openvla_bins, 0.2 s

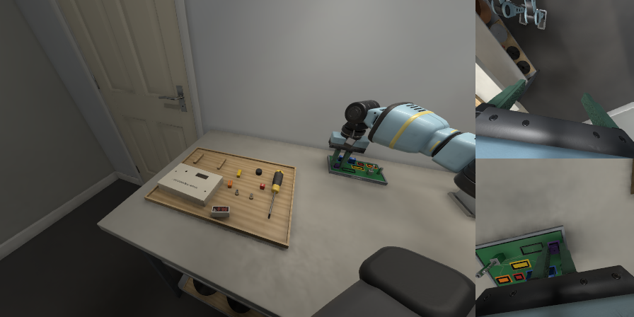R 400 18 636, -1 81 59, -93 -22 29, 20. L -417 189 102, 0 81 59, -91 25 -34, 110. Base. Head -25 36. Camera 422, 0 -81 -59

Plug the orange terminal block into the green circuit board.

128 125 125 128 128 128 67 128 128 128 128 128 128 255 128 128 128 128 128
